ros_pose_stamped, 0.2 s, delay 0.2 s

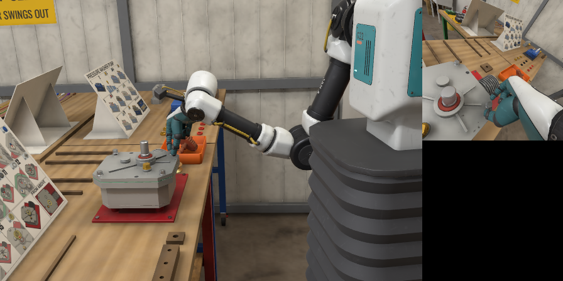R 457 -356 1017, 23 6 -97, 28 -96 0, 14, tips 16 26 125, 15 67 125, 6 43 73, -10 40 65, -21 39 58. Base. Camera 444 833 1442, -8 -94 -32, -99 10 -4
pose: {position: {x: 0.4574, y: -0.3558, z: 1.0169}, orientation: {x: -0.983, y: -0.140, z: -0.120, w: 0.015}}
gripper: {position: 0.0137}
thumb: {thumb_x: 0.0157, thumb_y: 0.0263, thumb_z: 0.1247}
index: {index_x: 0.0151, index_y: 0.0666, index_z: 0.1255}
middle: {middle_x: 0.0060, middle_y: 0.0434, middle_z: 0.0735}
ring: {ring_x: -0.0097, ring_y: 0.0402, ring_z: 0.0649}
little: {little_x: -0.0215, little_y: 0.0394, little_z: 0.0579}
base: {forward: 0.0000, left: 0.0000, turn_left: 0.000}

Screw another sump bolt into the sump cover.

pose: {position: {x: 0.4584, y: -0.3559, z: 1.0179}, orientation: {x: -0.837, y: -0.548, z: -0.008, w: 0.002}}
gripper: {position: 0.0117}
thumb: {thumb_x: 0.0149, thumb_y: 0.0278, thumb_z: 0.1248}
index: {index_x: 0.0150, index_y: 0.0656, index_z: 0.1253}
middle: {middle_x: 0.0061, middle_y: 0.0433, middle_z: 0.0739}
ring: {ring_x: -0.0097, ring_y: 0.0401, ring_z: 0.0658}
little: {little_x: -0.0215, little_y: 0.0394, little_z: 0.0595}
base: {forward: -0.0001, left: -0.0001, turn_left: 0.000}
